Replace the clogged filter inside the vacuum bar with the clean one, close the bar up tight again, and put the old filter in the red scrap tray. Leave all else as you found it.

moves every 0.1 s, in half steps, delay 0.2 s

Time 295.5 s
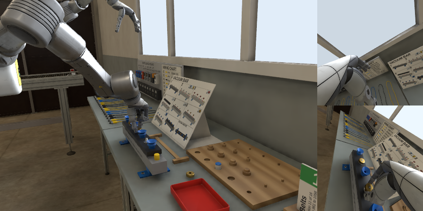C515 R473584480500600499535501594011t515532634i516570635m507548568r489546560e428483393 L459479588501600502415502447104t509510633i525388635m506387635r489387631e365449620

R496498501t500503499i501497499
Rt500499500i500501500
hold
Rt500499500i500501500
Rt500499500
Rt499497500i500503500
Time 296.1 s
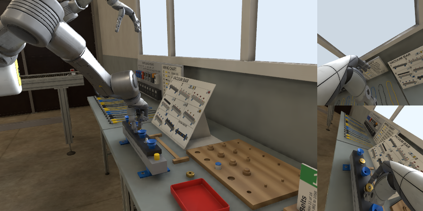C515 R473584480500600500534501594014t515530634i516572635m507548568r489546560e428483393 L459479588501600502415502447104t509510633i525388635m506387635r489387631e365449620

Rt499496500i500504500
Rm500499502r500499502
Rt500497500m500499506r500499506
R497498502500504500500m500500506r500497507
R497498502500514500500m499500507r500498507
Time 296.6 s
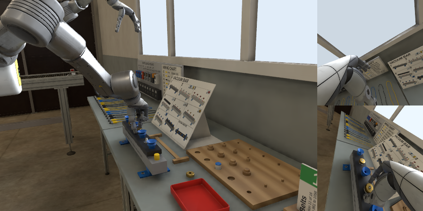C515 R473584480500600500534501594020t515526634i516576635m507547571r489545562e428483393 L459479588501600502415502447104t509510633i525388635m506387635r489387631e365449620

R496498501500530500500m499500506r500499505
R496498501500548500500m500499504
R496498501500562500500m500500502r500500502
R496498501500576500500m500500502e495544493
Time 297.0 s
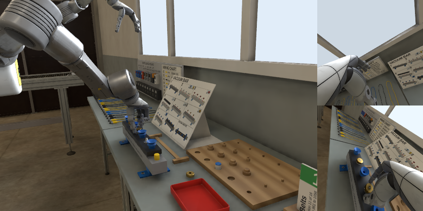C515 R473584480499600499552501585021t514525634i516577635m507547578r489543570e426487391 L459479588501600502415502447104t509510633i525388635m506387635r489387631e365449620

R498498501501588497500
R498498504501594497500
R497498502499596498500e528570527
R496500501500594500500
